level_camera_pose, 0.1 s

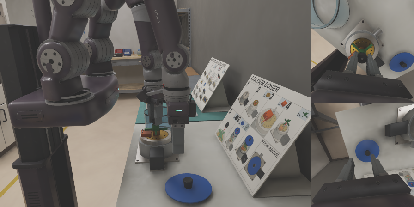R 45 281 562, -1 100 0, 0 0 100, 50. L -14 309 821, 0 100 0, 58 0 -81, 28. Base. Camera 443, -1 29 96, 100 5 0
R511570391499600500500500600050 L496577455500600500558500419028 B500500500

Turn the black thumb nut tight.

L497577455500600500512499401019
